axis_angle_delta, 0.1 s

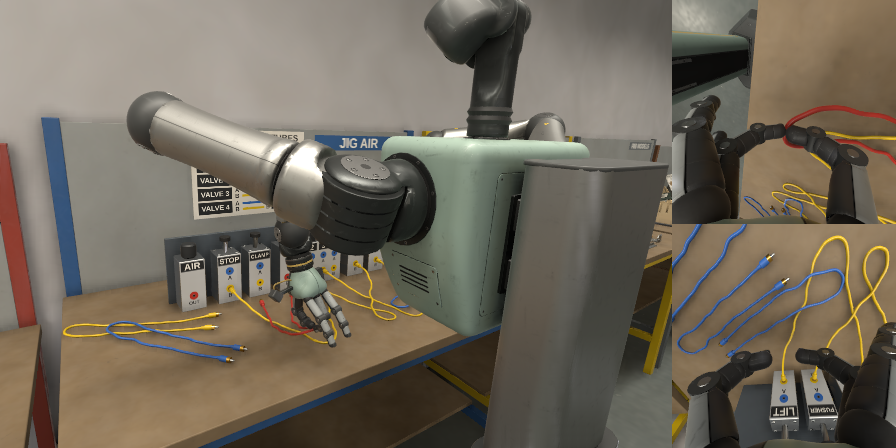R 504 -358 179, 7 0 -100, -1 100 0, 24, tips 0 -22 129, 23 101 130, 0 20 131, -23 101 131. L 345 122 79, -22 -15 -96, 95 17 -24, 0, tips 0 11 130, 23 -78 145, 0 -5 134, -23 -77 145. Base. Camera -330 537 527, 80 -55 -25, -55 -83 4

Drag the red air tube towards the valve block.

right position: 0.0 0.0 0.0; gripper: 2.4; thumb: 0.0 0.0 0.0; index: 0.0 0.2 -0.1; middle: 0.0 0.0 0.0; ring: 0.0 0.2 -0.1
left position: -2.5 0.7 -2.9; rotation: 0.65 -0.76 0.00 2.0; thumb: 0.0 -1.3 -0.9; index: 0.0 0.1 0.0; middle: 0.0 2.2 -1.8; ring: 0.0 0.0 0.1
base: 0.0 0.0 0.0
